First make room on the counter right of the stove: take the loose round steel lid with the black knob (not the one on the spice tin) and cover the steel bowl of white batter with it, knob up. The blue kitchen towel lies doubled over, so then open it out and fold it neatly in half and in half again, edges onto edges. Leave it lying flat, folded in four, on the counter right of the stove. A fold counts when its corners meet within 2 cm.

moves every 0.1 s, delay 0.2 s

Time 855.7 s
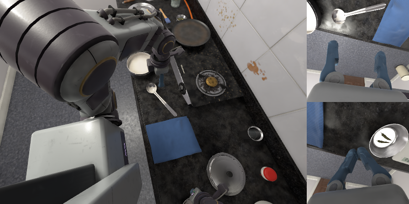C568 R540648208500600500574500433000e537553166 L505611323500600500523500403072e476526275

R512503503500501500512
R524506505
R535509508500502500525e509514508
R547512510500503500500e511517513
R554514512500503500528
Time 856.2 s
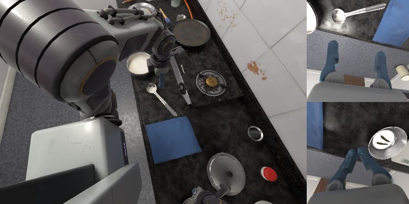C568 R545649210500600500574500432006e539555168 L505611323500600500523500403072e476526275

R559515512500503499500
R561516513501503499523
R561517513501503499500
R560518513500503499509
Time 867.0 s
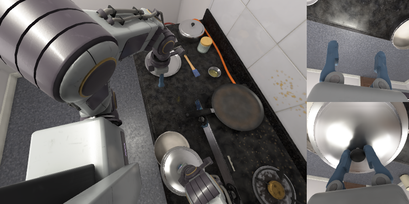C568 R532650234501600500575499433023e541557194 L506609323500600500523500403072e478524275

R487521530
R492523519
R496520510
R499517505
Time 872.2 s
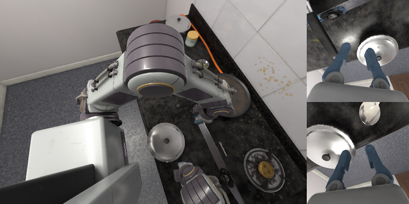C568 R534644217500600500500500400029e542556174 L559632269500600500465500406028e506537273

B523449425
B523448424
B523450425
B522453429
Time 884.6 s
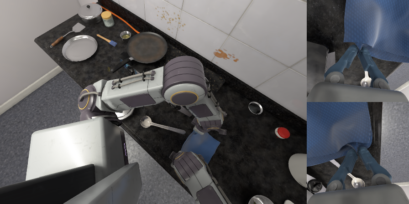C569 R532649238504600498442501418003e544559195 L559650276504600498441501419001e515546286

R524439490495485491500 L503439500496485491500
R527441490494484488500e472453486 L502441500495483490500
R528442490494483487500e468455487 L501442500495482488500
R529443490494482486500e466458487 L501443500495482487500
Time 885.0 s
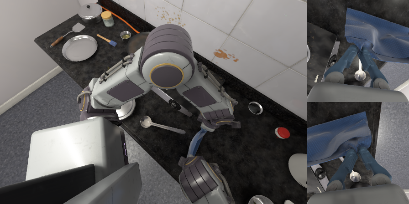C569 R541626234515599495457502410003e538545188 L560626276516599494457502410001e503533290

R529443490494481486500e462461486 L500443500495482486500
R529443492495482485500e462465486 L500444500496482485500
R528444493496483484500e466472484 L500445500497483484500
R527445495498484482500 L501446499498483483500e463484502
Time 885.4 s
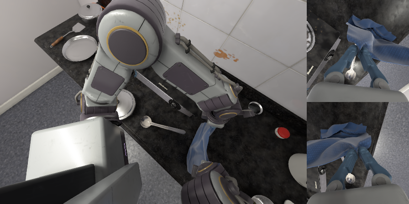C569 R550607231532595494478501403003e526531183 L561607276533594494477502403001e490524293

R526446496499484482500 L501447498499484483500e466488505
R525447497500485481500 L500447497500485482500e471492508
R525447498500485481500e483491480 L500448497500485482500e477496512
R525447498500485480500e485493480 L500448497501485481500e484498514
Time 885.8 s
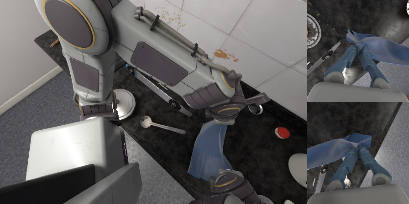C569 R558591229548587499494502400003e517525177 L561591275549587499494502400001e478520294

R524448498500486481495 L500448498501485481500e490500512
R522452498501487482500 L500451498501486483500e494500507
R520457499501488484500 L500457498501487485500e497500502
R515467499501491487500 L500468498501490488500e499499499
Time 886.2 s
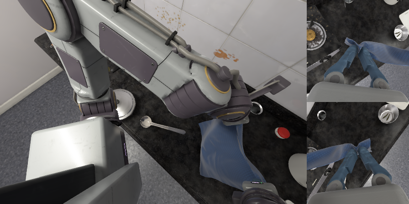C569 R566574229565575509512502401003e512523170 L561574274566575509511502401001e473519298

R510477499500494491500 L500478499501493492500e500499498
R505487500 L500488500
R503495500500498498500 L501495500500498498500
hold
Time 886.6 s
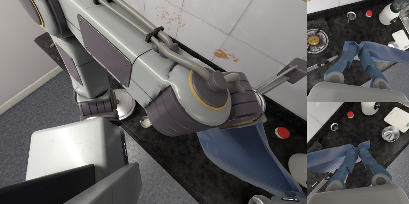C569 R571563228574565517522500402002e510522167 L560563274574566517522500402001e473519298

L500500500
hold
hold
L500500500
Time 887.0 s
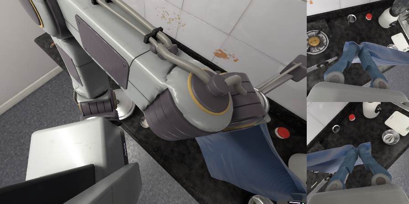C569 R571562228574565518523500403002e510522166 L560562274574565518523500403001e473519298

hold
hold
hold
hold
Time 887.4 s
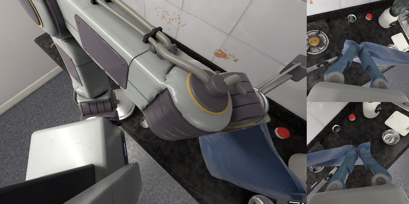C569 R571562228574565518523500403002e511522166 L560562274574565518523500403001e473519298

hold
hold
hold
hold
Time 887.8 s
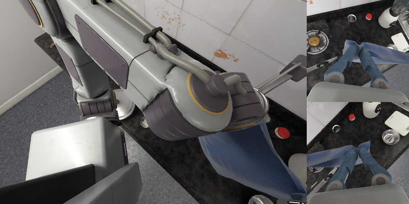C569 R571562228574565518523500403002e511522166 L560562274574565518523500403001e473519298

hold
hold
hold
hold
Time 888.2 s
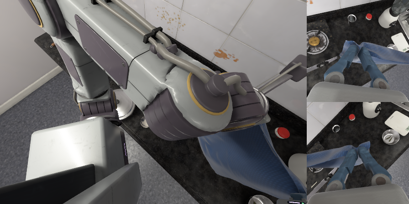C569 R571562228574565518523500403002e511522166 L560562274574565518523500403001e473519298

hold
B502496505
B505488513
B510477524
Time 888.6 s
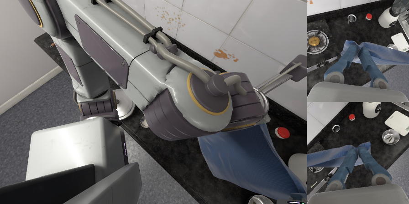C569 R571562228574565518523500403002e511522166 L560562274574565518523500403001e473519297

B515468534
B520459543
B523452550
B526447556
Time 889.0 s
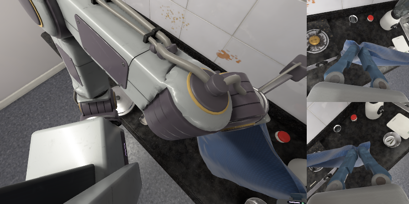C568 R573565228574565520527500404002e517525162 L560565273573565520527500404001e472521292

B529443561
B530440564
B531439565
B531440565
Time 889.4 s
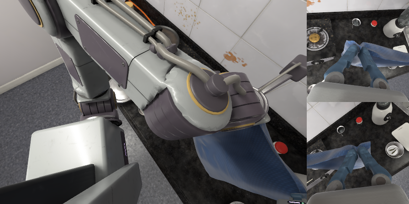C569 R577565226573565523531500405002e521525159 L562565271572565524531500405001e473522288

B530442563
B527446558
B524451553
B521457546
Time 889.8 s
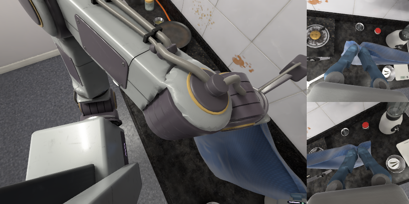C568 R573565227573565522530500405002e517525161 L559565272573565523530500405001e470522290

B517465538
B512473528
R499500501 B508483518
B503492508
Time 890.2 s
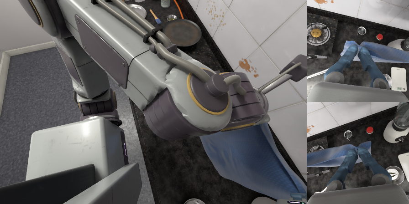C569 R574567228574565520527500404002e515527164 L561567273573565521527500404001e472524294

hold
hold
hold
hold
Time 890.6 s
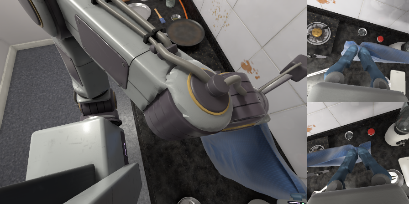C569 R570567227574565518524500403002e509527164 L558567272574565518524500403001e471523295

hold
hold
hold
hold
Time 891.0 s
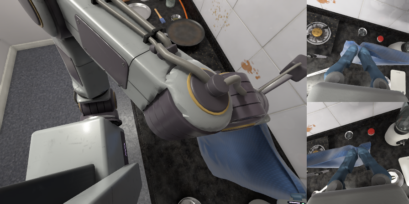C569 R570566226574565518524500403002e510527164 L559566272574565518524500403001e471523295

hold
hold
R505500502500500499500 L505500502500500499500
R512500504 L512500504500500498500e511503503
